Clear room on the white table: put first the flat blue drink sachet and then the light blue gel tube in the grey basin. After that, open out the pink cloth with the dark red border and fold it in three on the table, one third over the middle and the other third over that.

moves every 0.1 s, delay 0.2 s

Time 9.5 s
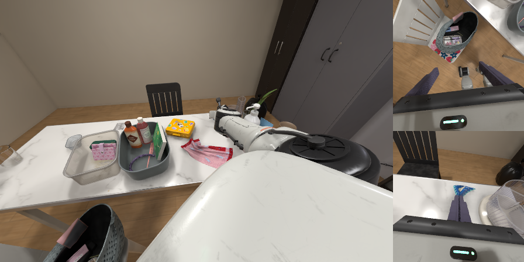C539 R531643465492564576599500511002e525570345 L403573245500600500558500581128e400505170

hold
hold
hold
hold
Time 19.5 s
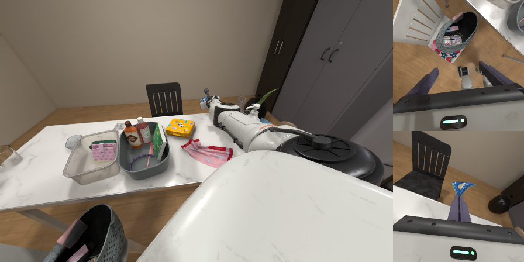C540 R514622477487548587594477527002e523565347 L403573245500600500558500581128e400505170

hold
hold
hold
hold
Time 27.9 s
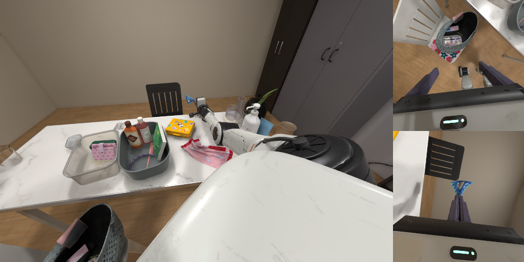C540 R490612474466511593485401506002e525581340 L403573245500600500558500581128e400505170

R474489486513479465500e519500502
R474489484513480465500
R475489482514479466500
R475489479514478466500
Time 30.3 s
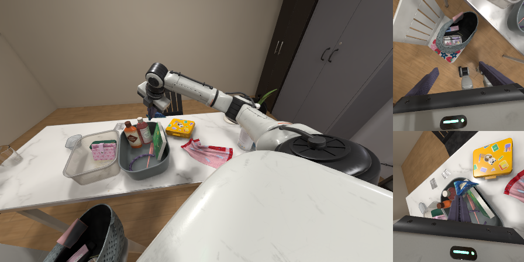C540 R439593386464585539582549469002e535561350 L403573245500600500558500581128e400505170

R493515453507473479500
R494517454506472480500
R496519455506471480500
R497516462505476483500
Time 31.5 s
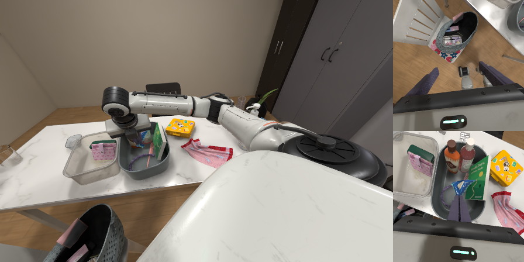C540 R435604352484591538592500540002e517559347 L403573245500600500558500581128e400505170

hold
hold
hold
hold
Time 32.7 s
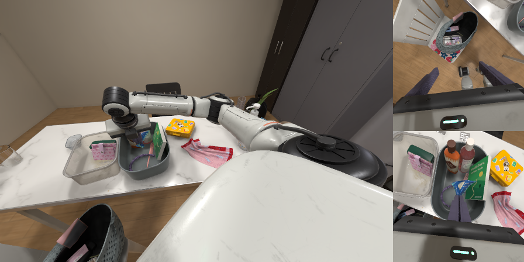C540 R435604352484591538592500540002e517559347 L403573245500600500558500581128e400505170

hold
hold
hold
R498517502
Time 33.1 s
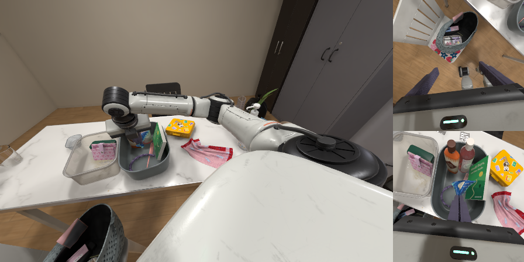C540 R435604352484591538592500540002e517559347 L403573245500600500558500581128e400505170

R496535504
R495546505e503516496
R494547505e502514496
R495543505
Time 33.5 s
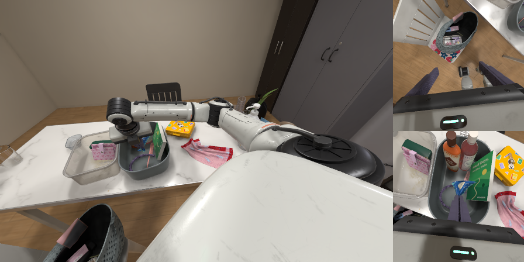C540 R434614353484591537592499540002e517562346 L403573245500600500558500581128e400505170

R496537504
R496531504
R497526503500499501540
R498515502500499501540
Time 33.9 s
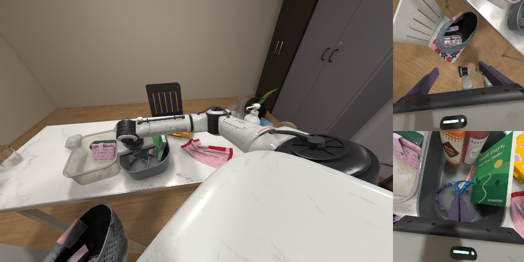C540 R432633355484591537592499540002e517569344 L403573245500600500558500581128e400505170

R499504501500500500540
R500500500500500500540
R500499500500500500540
R501500500500500500536
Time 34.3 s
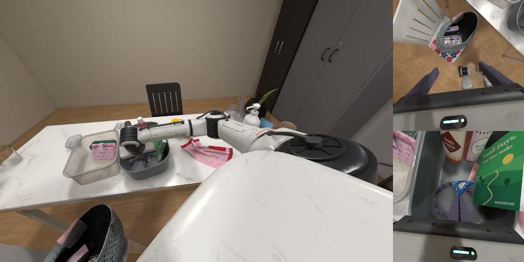C540 R431638356484591537592500540008e516572342 L403573245500600500558500581128e400505170

R500500500
hold
hold
hold
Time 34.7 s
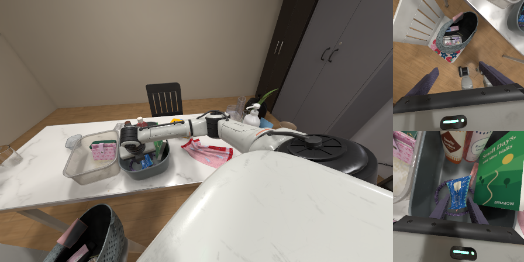C540 R431638356484591537591500540055e517572343 L403573245500600500558500581128e400505170

R504482497
R508464494
R511453492
R515451492499500500497e508479509
R523453494498500499500e514478510
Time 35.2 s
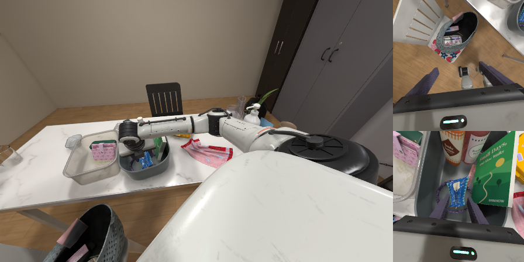C540 R433630355483591537591500541055e518570344 L403573245500600500558500581128e400505170

R532458497498500498500e522481510
R540466500497499498493
R547473503496499498492
R550477505496499498500
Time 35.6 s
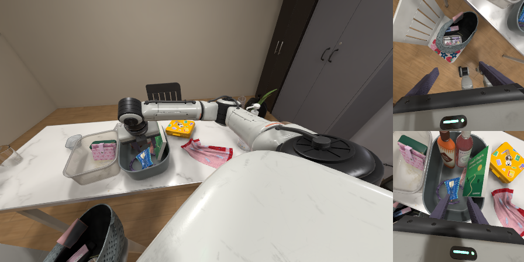C540 R443610352484592536591500541051e525561349 L403573245500600500558500581128e400505170

R551479505495499497496
R552481504495499497500
R552482504496499497500
R553485504496499498500
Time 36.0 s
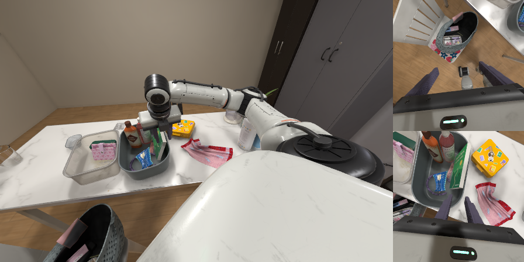C540 R465599354485594530590500543039e545554351 L403573245500600500558500581128e400505170

R554488504496499498497
R555490503496499497500
R555492502
R555495502497500498500
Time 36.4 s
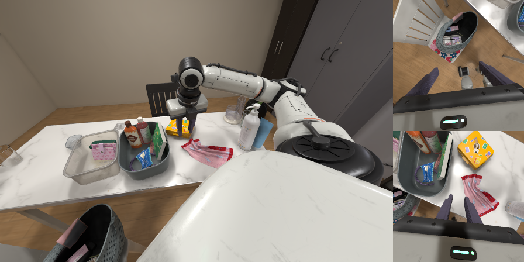C540 R485592356487596526590501544036e569546345 L403573245500600500558500581128e400505170

R555497502497500498500e547476458
R554498502497500498500e542480455
R555498502497499499500e536485452
R555498502497499498500
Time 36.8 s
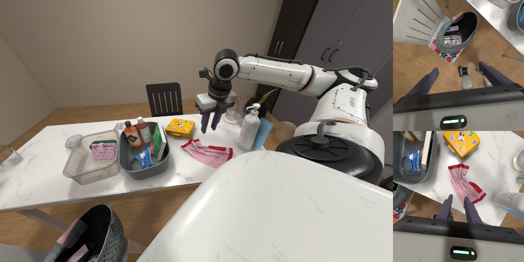C540 R513590357490597521589500545036e593534329 L403573245500600500558500581128e400505170

R555498502497500498500
R555498502
R555498501498500498500
R555497502497500498500
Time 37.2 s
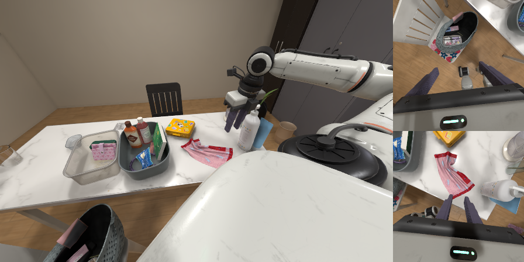C540 R537589359491598516589500546036e607529308 L403573245500600500558500581128e400505170

R554498503497499498500e508503473
R554499505
R554501508
R550504517501500500500
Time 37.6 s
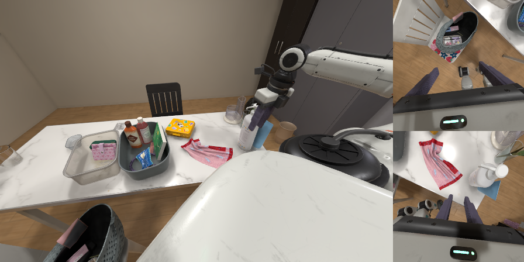C540 R562588360492599513589501546036e613528292 L403573245500600500558500581128e400505170

R545507525503500500500
R538509528505500501500
R530508525505500501500
R517504515
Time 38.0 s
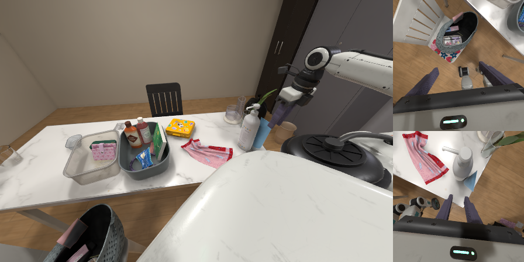C540 R584589367491599514588501547036e614530287 L403573245500600500558500581128e400505170

hold
hold
hold
hold
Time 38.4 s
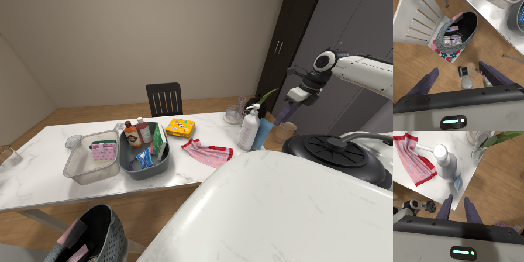C540 R592592374490598518588501547036e614532288 L403573245500600500558500581128e400505170

hold
R495510509
R489520518
R487525521
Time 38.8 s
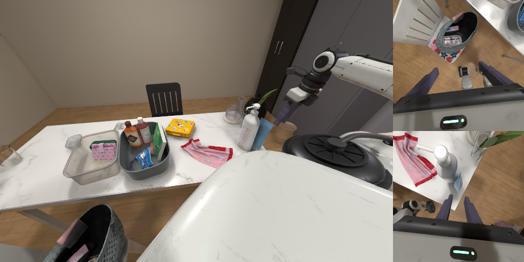C540 R592592374490598518588500547036e614532288 L403573245500600500558500581128e400505170

R489525519e496510519
R492522514
R495518509
R498510504
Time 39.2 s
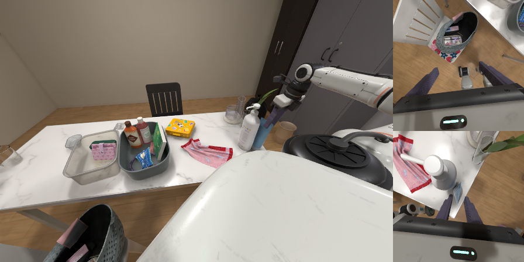C540 R587603383490598518588500547036e612535297 L403573245500600500558500581128e400505170

hold
hold
R500500500500500500464
hold
R500500500
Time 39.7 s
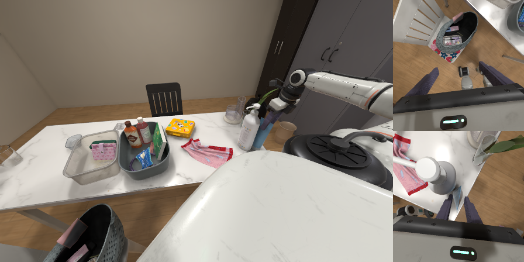C540 R586606384490598518588500547036e611536300 L403573245500600500558500581128e400505170

hold
hold
hold
hold
hold
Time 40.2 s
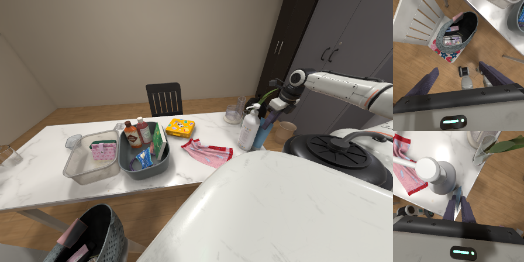C540 R586606384490598518588500547016e611536300 L403573245500600500558500581128e400505170

R503488492
R505476482
R501473469
R492476460499500500500
R476481466496500498500
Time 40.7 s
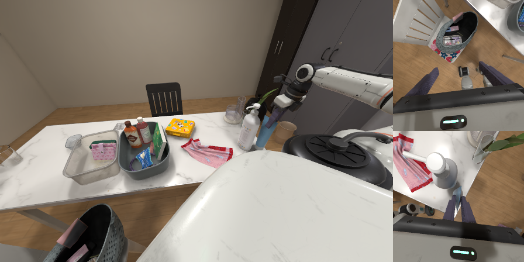C540 R587600379491598518588500547016e613535296 L403573245500600500558500581128e400505170

R459486476494500498500e497491508
R450490484494500498500
R449491486495500498500
R448491488
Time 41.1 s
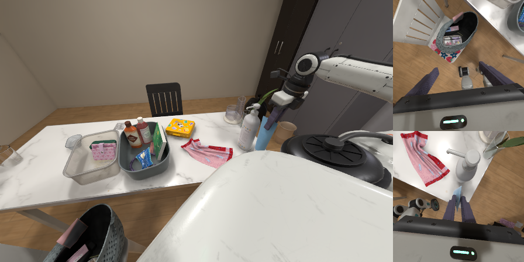C540 R574592365494599513589499546016e614530289 L403573245500600500558500581128e400505170

R447491490
R447492493501500502500
R447492495503500503500e487505532
R446492496504499503500e486508534
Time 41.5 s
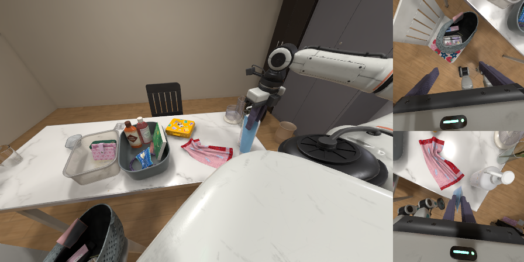C540 R554588360496599510589499546016e610527300 L403573245500600500558500581128e400505170

R446492496505499503500e482508536
R447492495505500503500
R447492494505500504500
R447493492505500504500
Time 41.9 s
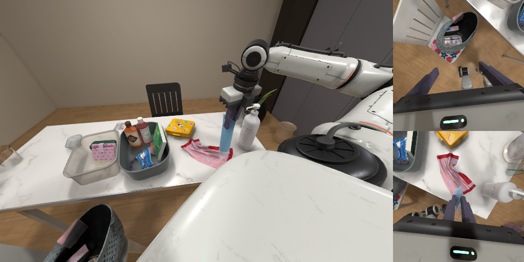C540 R528585358492598517588499547016e603530316 L403573245500600500558500581128e400505170

R447493489506501504500
R447493487507501504500
R448494486508501504500
R449495483508501504500
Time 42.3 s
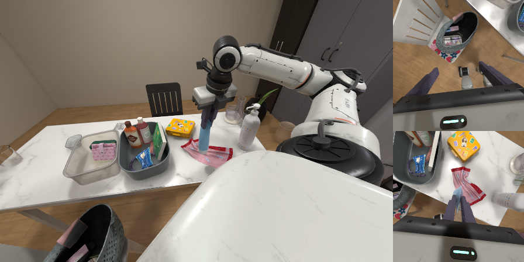C540 R504581353487596526589499545016e587537334 L403573245500600500558500581128e400505170

R450494481508501505500e437516526
R451495479509501505500e437502518
R451495477510501505500e438491513
R451495477509501505500e438483507
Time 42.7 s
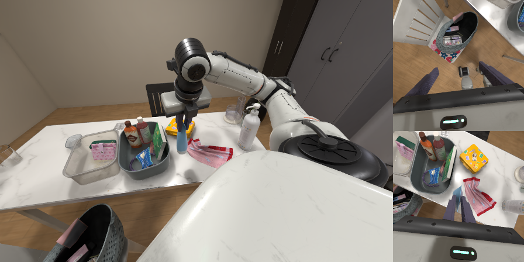C540 R484579346483591537590499544016e560546349 L403573245500600500558500581128e400505170

R451496480510502506500e441478500
R450499490512501507500e449477495
R449503503514500507500e458479492
R453508519515500507500e473479493
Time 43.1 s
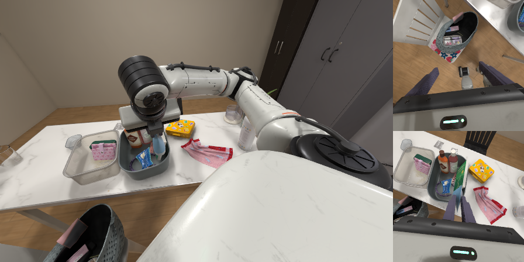C540 R460577336477581554591499541016e531540351 L403573245500600500558500581128e400505170

R460511531515500507500e483487494
R468511533513500507500e491500498
R475510528510499505500e492507498
R486506516506499502500
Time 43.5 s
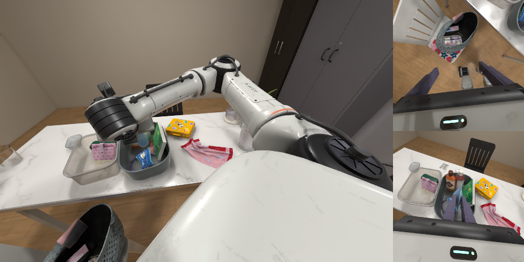C540 R440581345470564571592499540016e516532348 L403573245500600500558500581128e400505170

R496502505
hold
hold
hold
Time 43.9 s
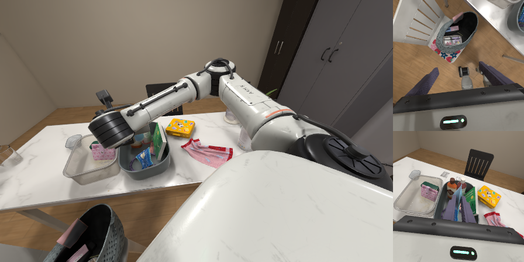C540 R434583351467557575592500540016e514533347 L403573245500600500558500581128e400505170

hold
R499518503
R497536507
R497545508501500501500e498521501
R497546507e496520499 Le500500500
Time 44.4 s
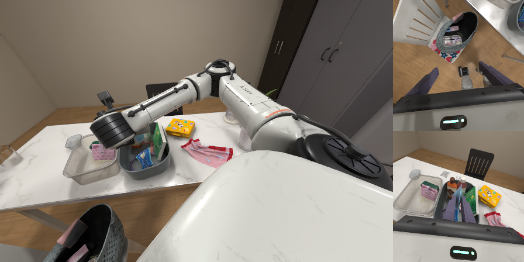C539 R434586351467558575592500540016e514535348 L403573245500600500558500581128e400505170

R499541501499500500500e496518499
R503533495497500499500
R506528486494500497500
R508525480490500495500
